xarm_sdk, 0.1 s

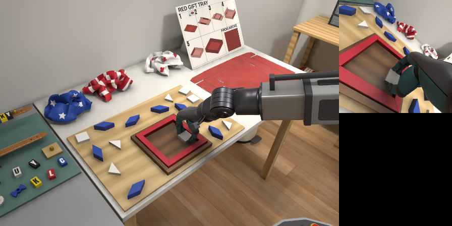R 539 414 837, 0 1 -100, 98 19 0, 35, tips 14 21 122, 23 71 123, 6 71 123, -8 28 64, -17 31 56. Base. Camera -9 816 1492, 66 -40 -64, -49 -87 4
arm.set_servo_cartesian([538.9, 413.8, 836.7, 179.9, -0.6, 100.9])
arm.set_gripper_position(321)
arm.move_thumb(14.0, 21.0, 122.2)
arm.move_index(23.4, 71.0, 123.2)
arm.move_middle(5.8, 71.2, 122.9)
arm.move_ring(-8.3, 28.4, 64.2)
arm.move_little(-17.3, 31.0, 56.3)
base.move(0.0, 0.0, 0.0)

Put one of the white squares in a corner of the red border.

arm.set_servo_cartesian([539.9, 412.1, 833.5, 179.8, -0.6, 100.9])
arm.set_gripper_position(302)
arm.move_thumb(14.0, 20.0, 122.2)
arm.move_index(23.4, 72.0, 123.2)
arm.move_middle(5.8, 72.2, 122.9)
arm.move_ring(-8.6, 28.4, 63.0)
arm.move_little(-16.5, 31.0, 57.6)
